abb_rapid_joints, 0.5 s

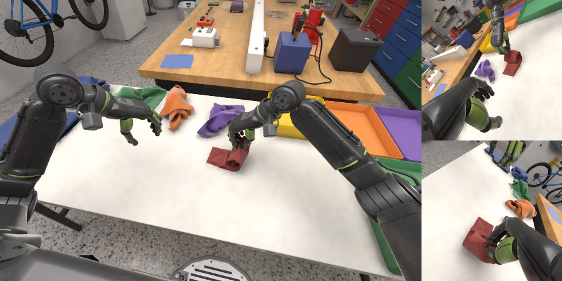R joints 60 19 -54 90 71 -83 -22, 486 -7 91, -2 -10 -99, 20 97 -10, 2, tips 16 41 122, 21 57 125, 4 58 124, -12 54 122, -28 56 109. L joints 26 52 0 126 76 -96 -1, 397 266 171, 0 0 -100, -75 66 0, 49, tips 15 -15 125, 21 -79 125, 4 -79 125, -13 -80 122, -28 -81 109. Torso joints 381. Base. Head 11 49. Camera 99 17 547, 64 13 -76, 20 -98 0
T_ROB_R: MoveAbsJ [59.9,19.4,-53.8,89.8,71.0,-83.0,-21.8], vmax, fine, tool0;
T_ROB_R: g_MoveTo 1.8;
T_ROB_R: Set_thumb [15.8,40.6,122.4];
T_ROB_R: Set_index [20.6,57.2,124.8];
T_ROB_R: Set_middle [4.1,57.5,124.4];
T_ROB_R: Set_ring [-12.4,54.1,121.9];
T_ROB_R: Set_little [-27.9,55.7,109.0];
T_ROB_L: MoveAbsJ [26.2,51.6,-0.3,126.1,75.6,-96.0,-1.2], vmax, fine, tool0;
T_ROB_L: g_MoveTo 49.2;
T_ROB_L: Set_thumb [14.8,-14.6,124.6];
T_ROB_L: Set_index [20.8,-78.8,125.4];
T_ROB_L: Set_middle [4.1,-78.9,125.4];
T_ROB_L: Set_ring [-12.6,-79.8,121.9];
T_ROB_L: Set_little [-27.7,-81.5,109.3];
Set_torso [381.4];
Set_base [0.0,0.0,0.0];
Set_head [11.4,49.0];

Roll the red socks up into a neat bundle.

T_ROB_R: MoveAbsJ [67.3,6.5,-61.6,76.1,67.6,-89.8,-22.6], vmax, fine, tool0;
T_ROB_R: g_MoveTo 0.0;
T_ROB_R: Set_thumb [16.1,48.4,119.3];
T_ROB_R: Set_index [20.3,51.0,122.7];
T_ROB_R: Set_middle [4.2,56.5,123.3];
T_ROB_R: Set_ring [-12.4,53.1,121.9];
T_ROB_R: Set_little [-27.8,56.1,109.0];
T_ROB_L: MoveAbsJ [26.2,51.6,-0.3,126.2,75.6,-96.0,-1.1], vmax, fine, tool0;
T_ROB_L: g_MoveTo 49.0;
T_ROB_L: Set_thumb [14.9,-14.4,124.6];
T_ROB_L: Set_index [20.8,-79.0,125.4];
T_ROB_L: Set_middle [4.1,-78.6,125.4];
T_ROB_L: Set_ring [-12.6,-79.2,122.0];
T_ROB_L: Set_little [-27.6,-81.2,109.2];
